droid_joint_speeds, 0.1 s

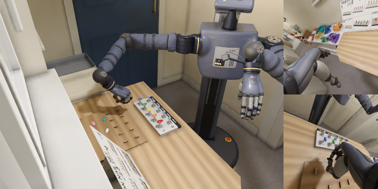R joints 97 92 -108 82 126 -95 -114, 337 -524 73, -1 1 -100, -22 97 2, 2, tips 18 34 107, 18 57 108, 6 44 64, -10 42 58, -22 41 52. L joints 82 15 -55 105 49 -115 66, 527 24 276, 0 0 -100, -100 0 0, 96, tips 15 12 123, 21 -106 124, 4 -106 125, -13 -107 122, -28 -104 102. Torso joints 631. Base. Camera 1306 -228 873, -79 -16 -59, -18 98 -2

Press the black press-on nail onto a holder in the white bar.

[-0.01, 0.43, 0.12, 0.51, -0.01, 0.40, 0.72, 1.00, 0.000, 0.000, 0.000, 0.000, 0.000, 0.000, 0.000, 0.000, 0.000, 0.000, 0.000, 0.000, 0.000, 0.000, 0.000, 0.00, 0.00, 0.00, 0.00, 0.00, 0.00, 0.00, 0.00, 0.000, 0.000, 0.000, 0.000, 0.000, 0.000, 0.000, 0.000, 0.000, 0.000, 0.000, 0.000, 0.000, 0.000, 0.000, 0.000, 0.000, 0.000, 0.00]
